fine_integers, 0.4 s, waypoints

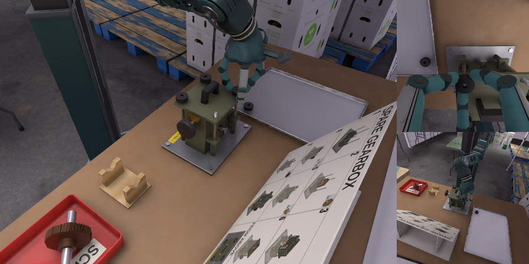R 336 -360 161, 0 -1 -100, -97 -23 0, 25, tips 0 -16 149, 19 11 152, -22 13 152. Base. Camera 120 -893 571, 14 69 -70, 98 -19 1
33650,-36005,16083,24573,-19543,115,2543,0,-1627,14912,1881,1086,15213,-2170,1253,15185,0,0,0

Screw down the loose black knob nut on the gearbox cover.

33209,-35780,16107,24401,-19784,67,3364,0,-2283,14961,2496,1432,15197,-2593,1466,15202,-14,2,-1
